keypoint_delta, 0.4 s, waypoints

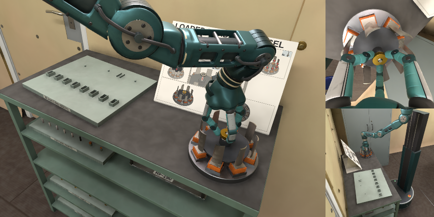R 192 435 486, 21 97 -12, 87 -24 -44, 31, tips 0 -24 152, 20 11 152, -21 12 153. Base. Camera 523, 2 59 80, 100 -4 0

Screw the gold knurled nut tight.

R522500515497497482423503458t500514494i482490490m520488489 B500500500
